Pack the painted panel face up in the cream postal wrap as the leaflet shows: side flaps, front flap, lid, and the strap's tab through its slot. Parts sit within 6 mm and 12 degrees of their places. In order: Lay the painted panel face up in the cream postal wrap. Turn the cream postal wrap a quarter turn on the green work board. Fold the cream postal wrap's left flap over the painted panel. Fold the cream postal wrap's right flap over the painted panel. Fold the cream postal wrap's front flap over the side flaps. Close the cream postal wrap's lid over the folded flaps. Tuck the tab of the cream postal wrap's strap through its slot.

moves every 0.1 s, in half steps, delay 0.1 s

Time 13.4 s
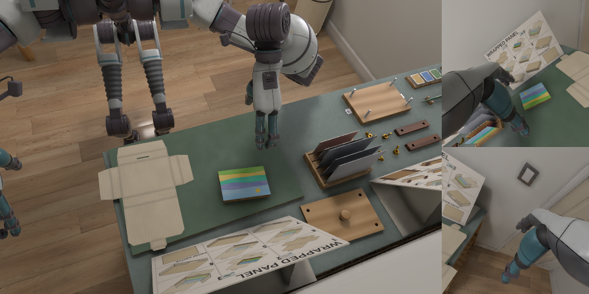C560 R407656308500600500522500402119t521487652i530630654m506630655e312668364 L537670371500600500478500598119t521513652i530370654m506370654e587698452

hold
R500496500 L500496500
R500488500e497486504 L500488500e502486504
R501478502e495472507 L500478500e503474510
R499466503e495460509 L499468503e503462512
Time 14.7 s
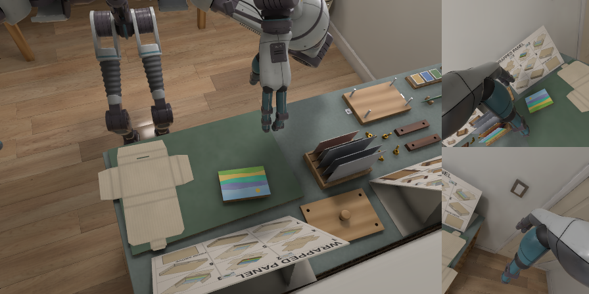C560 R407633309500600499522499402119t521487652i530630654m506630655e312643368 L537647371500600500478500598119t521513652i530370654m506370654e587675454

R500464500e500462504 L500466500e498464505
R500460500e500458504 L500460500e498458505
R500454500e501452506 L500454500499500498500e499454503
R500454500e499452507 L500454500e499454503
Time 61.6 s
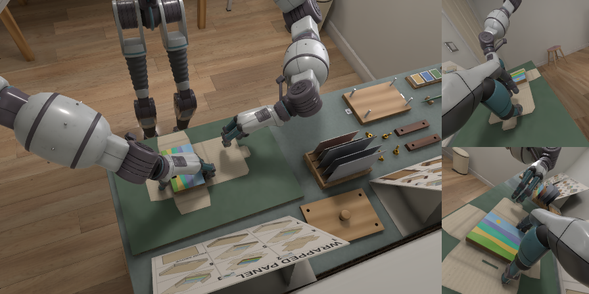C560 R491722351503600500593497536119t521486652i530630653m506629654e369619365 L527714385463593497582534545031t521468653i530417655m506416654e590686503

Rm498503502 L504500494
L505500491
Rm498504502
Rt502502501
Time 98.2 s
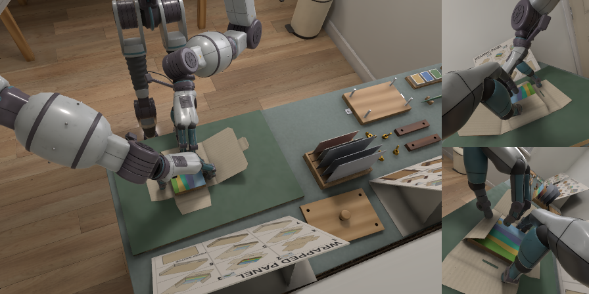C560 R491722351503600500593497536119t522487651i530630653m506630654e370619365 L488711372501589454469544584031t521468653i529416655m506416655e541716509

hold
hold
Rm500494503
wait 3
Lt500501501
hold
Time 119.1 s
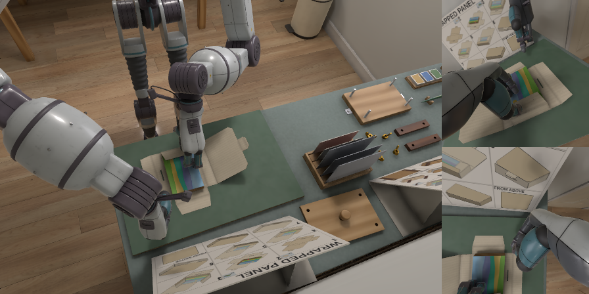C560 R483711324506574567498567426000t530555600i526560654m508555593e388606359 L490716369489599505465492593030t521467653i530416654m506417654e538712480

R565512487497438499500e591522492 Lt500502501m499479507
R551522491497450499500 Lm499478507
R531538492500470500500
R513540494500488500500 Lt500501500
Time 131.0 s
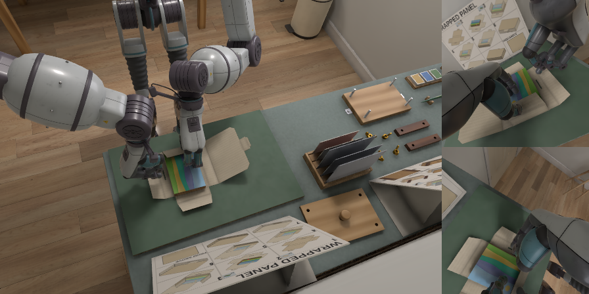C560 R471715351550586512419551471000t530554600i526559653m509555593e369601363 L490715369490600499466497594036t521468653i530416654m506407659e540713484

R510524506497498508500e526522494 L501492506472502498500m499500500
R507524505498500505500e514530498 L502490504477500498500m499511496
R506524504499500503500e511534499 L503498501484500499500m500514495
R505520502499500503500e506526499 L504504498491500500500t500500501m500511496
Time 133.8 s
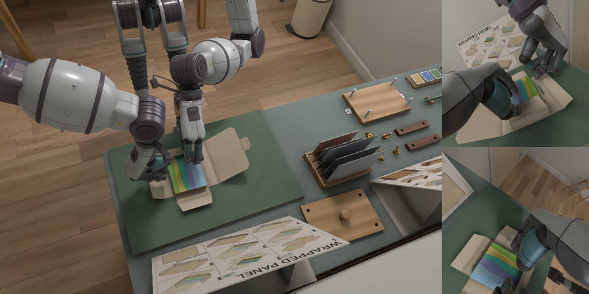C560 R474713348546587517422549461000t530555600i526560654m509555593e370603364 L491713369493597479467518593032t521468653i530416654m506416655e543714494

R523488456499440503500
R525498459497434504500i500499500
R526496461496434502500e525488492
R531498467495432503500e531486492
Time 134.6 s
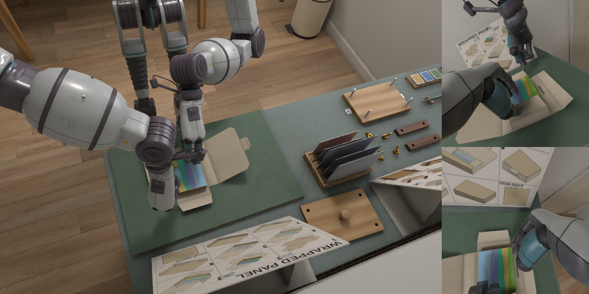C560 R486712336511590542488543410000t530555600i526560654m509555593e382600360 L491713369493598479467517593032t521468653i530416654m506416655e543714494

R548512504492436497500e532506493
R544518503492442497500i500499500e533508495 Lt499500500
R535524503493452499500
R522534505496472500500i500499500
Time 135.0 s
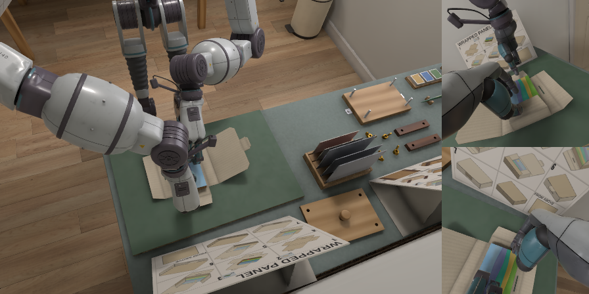C560 R495715337494592538527538412000t530555600i526560654m509555593e390601359 L491713369493597479467518593032t521469653i530416654m506416655e543713494

R509544505 Lt500499499
R503530501499498498500
R500510500
hold
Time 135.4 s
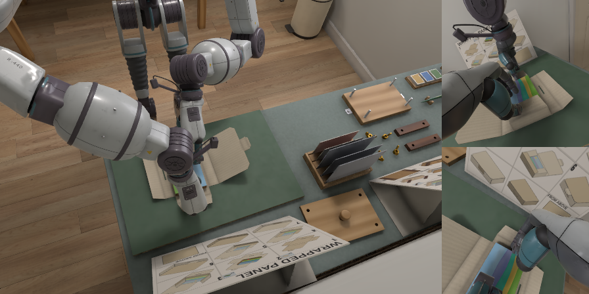C560 R496721337492593537531537413000t530555600i526559654m509555593e392605359 L491713369493597479467517593032t521468653i530416654m506416655e543714494

hold
hold
Lt500500501
R500500500
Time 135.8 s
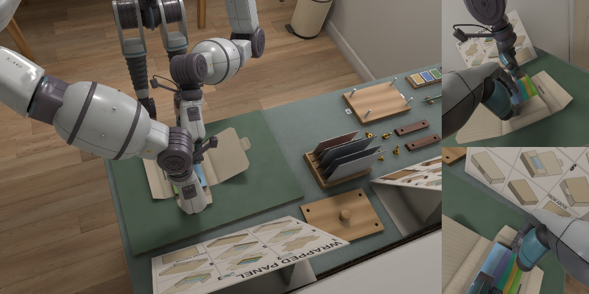C560 R496721337492593537531537413000t530555600i526559654m509555593e392605359 L491713369493597479467517593031t521467653i530416654m506416655e543714494

R500498500 Lt500501501
hold
hold
hold
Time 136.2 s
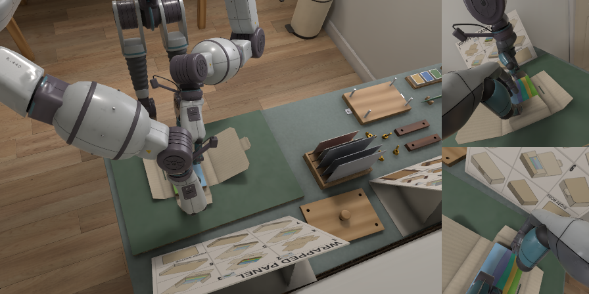C560 R496721337492593537531537413000t530555600i526559654m509555593e392605359 L491713369493597479467517593031t521468653i530416654m506416655e543714494

R500502504
R497502508
R496500511 L498500501
R495500509 L497500504
R497500508 L496500506t501501500
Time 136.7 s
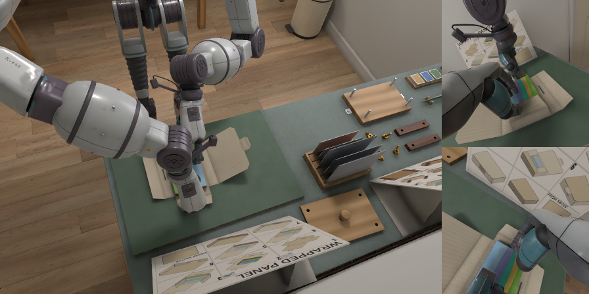C560 R496721339492593537531537413000t530555600i526560654m509555593e391605359 L491713369493597479467517593031t521468653i530416654m506416655e543714494

R497500508 L498500505
R498500505 L498500505
R498500505 L498500505t500501500
hold
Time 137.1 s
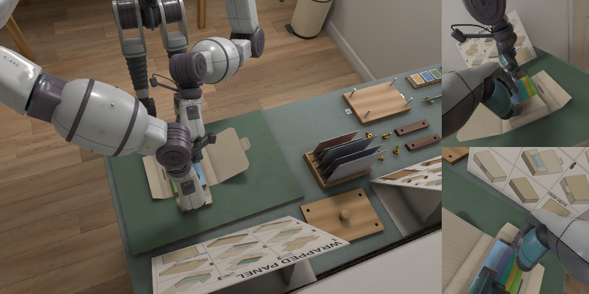C560 R495721340492593536531537413000t530555600i526560654m509555593e390605359 L491713370493597479467517593032t522468653i530416654m506416655e543714495

Ri500498499
hold
Ri501497499
hold
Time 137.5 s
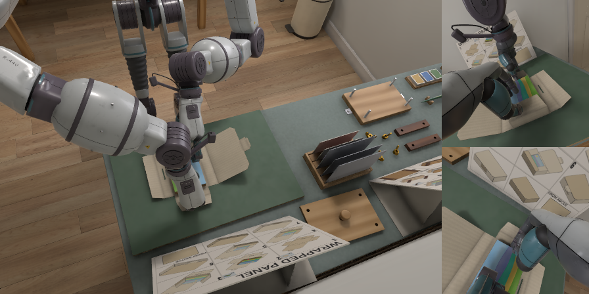C560 R495721340492593537531537413000t530555600i526559653m509555593e390605359 L490713371493597479467517593032t522469653i530416654m506416655e543714495

R500500500
Ri500497499
R500504500 L504500498502502499500
R499508498500502500500i500498499 L506500495503502501500
R497508499i500500499e504498498 L508502489505502502500
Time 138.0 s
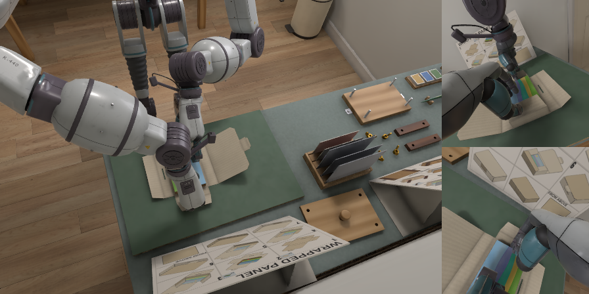C560 R495721340492593537531537413000t530555600i526558653m509555593e390606359 L491713371493598480467517593033t522469653i530416654m506416655e543713494

R498506501i500499500 L507506486508500503500t499499499
Ri499503501 L505508487508500503500
Ri499504502 L502510490508500503500
Ri499503501 L501510493508500503500t500499500
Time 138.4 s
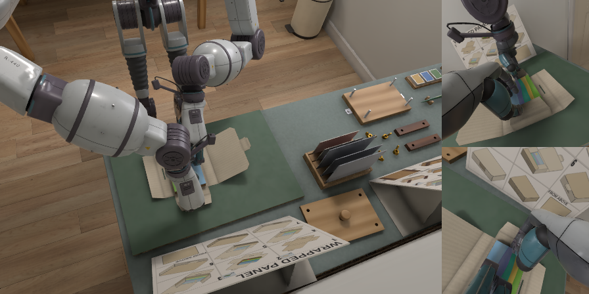C560 R495722340493593537530537412000t530555600i526557652m509555593e390605359 L492714368490598485467511594032t521469653i530416654m506416655e543713490

L502508495505500502500t500499500
L500506500
L498504505
L497504508t500499501e507498505
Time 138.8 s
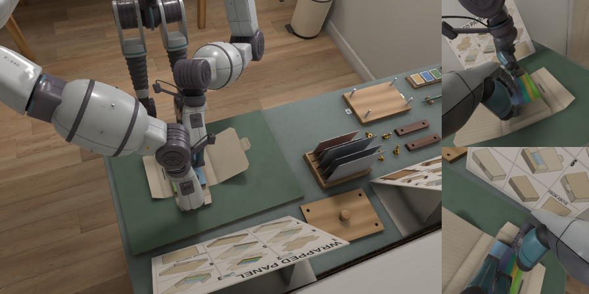C560 R495722340493593537531537412000t530555600i526557653m509555593e390605359 L492715368489599489467507594031t521468653i530416654m506416655e542713489

R500504500 L498502510
Ri500501500 Lt500502501
Lt500504501
Ri500501500 Lt500505501
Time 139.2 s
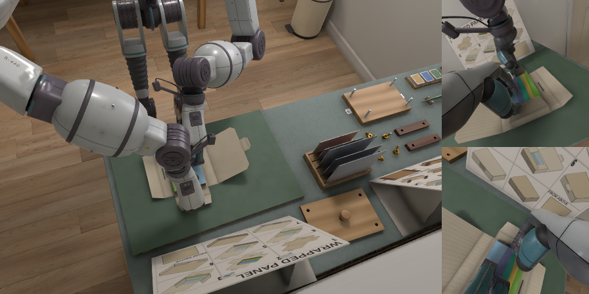C560 R495722340493593537530537412000t530555600i526557652m509555593e390605359 L492715370489599489467507594027t522464653i530416654m506416655e543713490

Ri499502501 Lt500506501
Lt500507501
Ri500501500 L499502503t499507501
Ri500498499 L498500505t499507501
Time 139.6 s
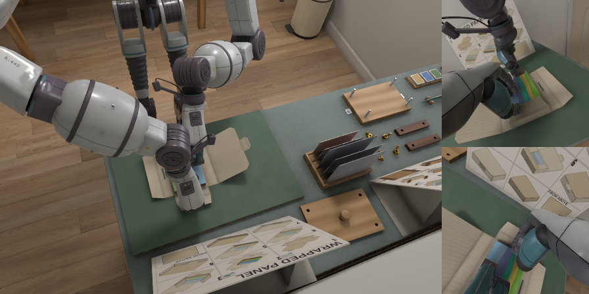C560 R495722340493593537530537412000t530555600i526556652m509555593e390605359 L492715370489599489467507594030t522466653i530416654m506416655e543713490

L496500506503500501500t499507501
R500498500i500499500 L496502506505500502500
R499480494503500501500i500498499 L499504503510500502500
R500464482505500502500i500499500 L500504500516500501500
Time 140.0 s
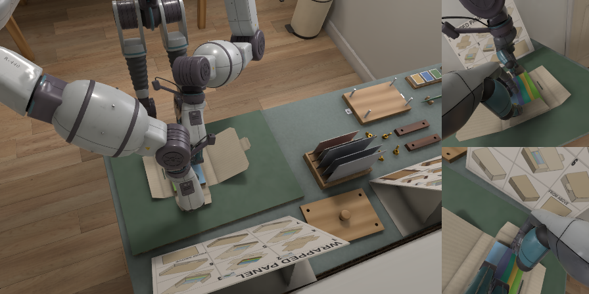C560 R495721340492592537530538413000t530555600i527555651m509555593e390605359 L491715371488599493467503594033t521470654i530416654m506416655e542713489

R500462453516502506500i499503502 L500506496518500500500
R502474430529502510500i499505502 L499508494519500502500t500501500
R509498421537500513500 L500510496514502502500
R512522428536498511500e583550498 L501512497510502502500t500499500
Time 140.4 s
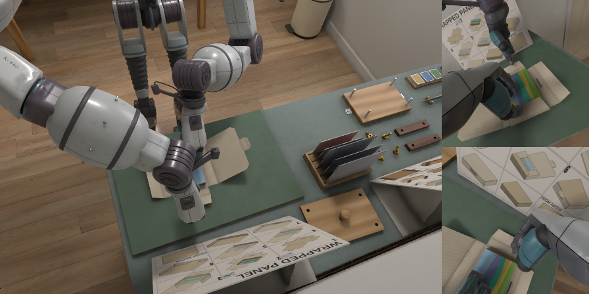C560 R495715328487584553527555421000t530554600i526560654m509555593e397607359 L491716370487599504468492594035t521472654i530416654m506417654e540712482

R510536455524500508500i500501500 L502514499505500502500
R505534478508500503500 L501514502t500498500
R497524495
Lt500498500i500499501m500496503
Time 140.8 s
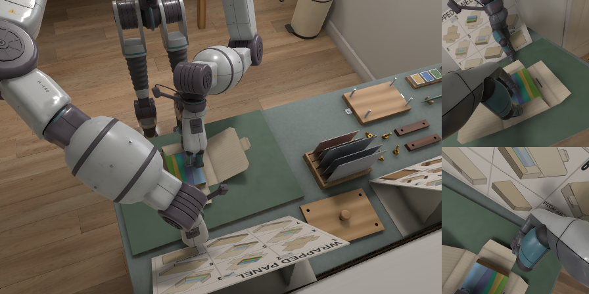C560 R496722323484576563525565428000t530554600i526560654m509555593e406615359 L491716370487599506468490594032t521470654i530417654m506418653e540712481

R501498497498500501500 L499514503
hold
R502502499 Lm500496503
Lt500500499
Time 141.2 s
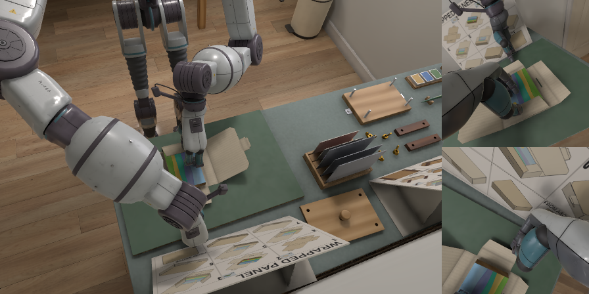C560 R496722322484577562525564427000t530554600i526560654m509555593e407614359 L491716370487599506468490594030t521468654i530417655m506418653e540712481

Li501499500m500495503
Lm500494504
R500500496
hold
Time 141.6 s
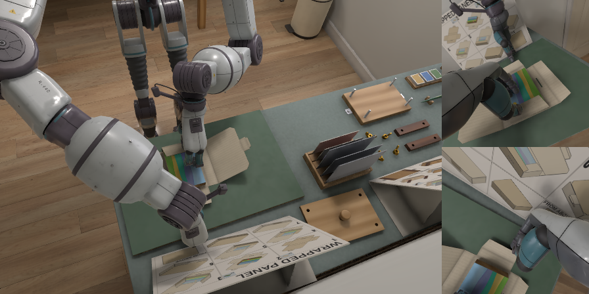C560 R496722322484577562525564427000t530554600i526560654m509555593e407614359 L491716370488599506468491594030t521468653i531416655m506418653e540712481

R499500498 Li499500500m499493504
hold
Lt500500501m499492504
R498500501499500498500
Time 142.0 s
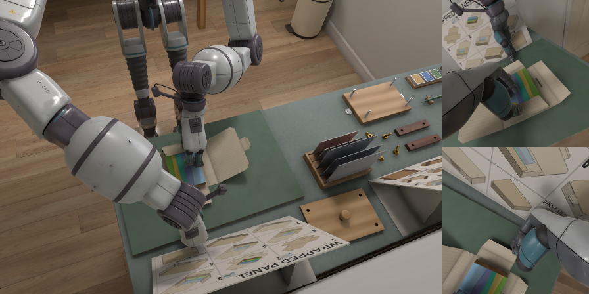C560 R496722322484577562525564427000t530554600i526560654m509555593e406614359 L491716370488599506468491594030t521468653i530416655m506418654e540712481

R493502503495500498500
R486502509495500498500 Lm500491504
R484502519 Lt500501500m500491505
R484500523
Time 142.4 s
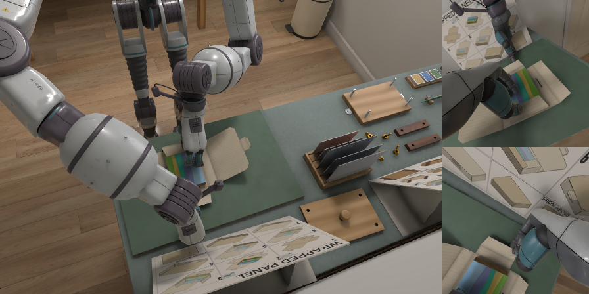C560 R493722324485579560526562426000t530554600i526560654m509555593e402613359 L491716370488599506468490594030t521467653i530416655m506418654e540712481

R488498526 Lm499490505
R491494522e481482498 Lt500502500
R492488521e484480499
R493484523i499502501 Lm500489504
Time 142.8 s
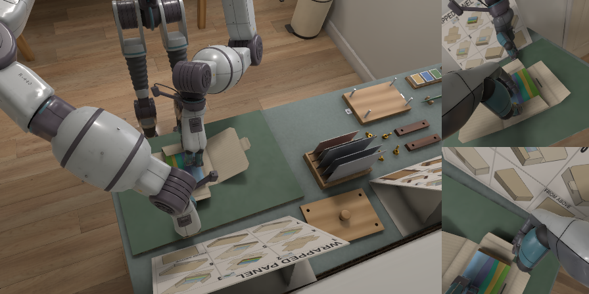C560 R491721330485579560526562425000t530554600i526560654m509555593e397610359 L491716370488599506468491594031t521468653i530416655m506418654e540712481

R494482520500500500500 Lt501501500
R495488518i500501500
Ri500499500 Lm500488504
R499502503
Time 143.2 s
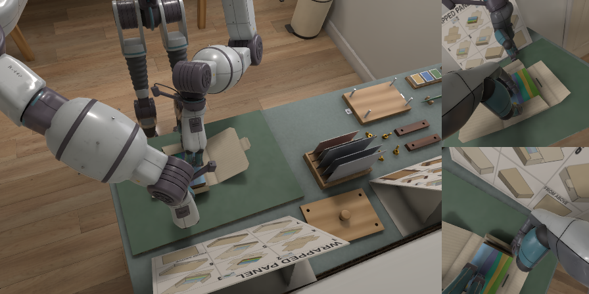C560 R490717333485579559526561425000t530554600i526560654m509555593e394607359 L491716370488599506468490594031t522468653i530416655m506417654e540712481

Lm499488505
Ri500499500
hold
hold
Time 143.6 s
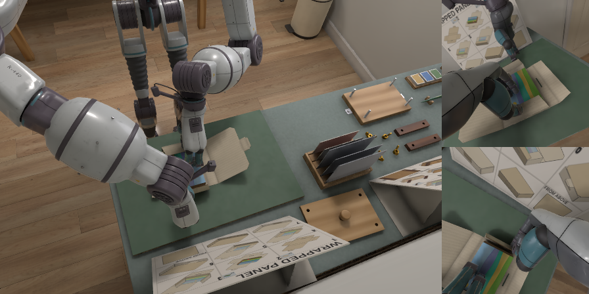C560 R490717333485579560526561425000t530555600i526560654m509555593e394608359 L491716370488599506468490594031t522468653i530416655m506417654e540712481

Lt500501501
Ri500499500
R499502503 Lm500487505
R494498510
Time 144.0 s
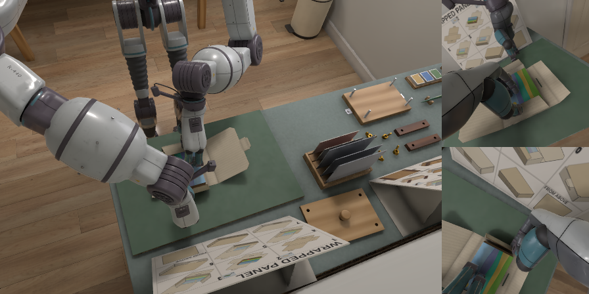C560 R490717333485579560526561425000t530555600i526560654m509555593e394608359 L491716370488599506468490594031t522468654i530416655m506417654e540712481

R491494518
R490492520i500498499
R491494522 Lt499500500
R492496520i500499500 Lm499486505
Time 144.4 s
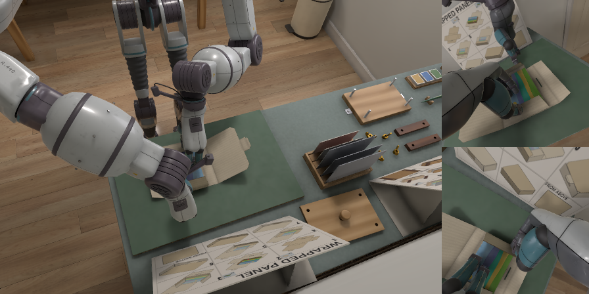C560 R488716338485579559526561425000t530555600i526559653m509555593e390606359 L491716370488599506467490594031t522468654i530416655m506417654e540712481

R494498516i500501500e491488500 Lt499500499
R497500508
Ri500499500
Ri499502501
